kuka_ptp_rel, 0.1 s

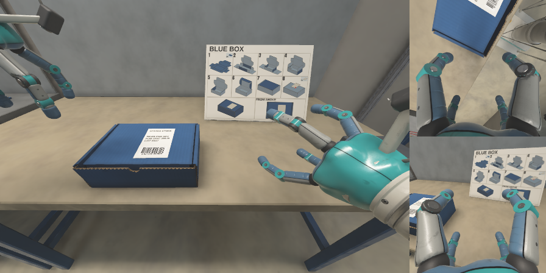R joints 48 49 -105 140 -47 -94 -122, 359 -151 949, 95 26 -17, 6 -70 -71, 109, tips 0 -61 124, 61 0 123, 0 61 123, -62 0 123. L joints 73 77 -68 127 -87 84 -43, 368 285 1002, 1 0 -100, -32 -95 0, 110, tips 0 62 123, 62 0 123, 0 -61 123, -61 0 123. Torso joints 482. Base. Head 0 36. Camera 164 0 1091, 81 0 -59, 0 -100 0

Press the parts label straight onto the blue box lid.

R: GRIP(109.3)
L: PTP_REL {A1 -0.86, A2 3.19, A3 0.63, A4 0.60, A5 0.68, A6 -0.50, A7 -4.07}
L: GRIP(109.8)
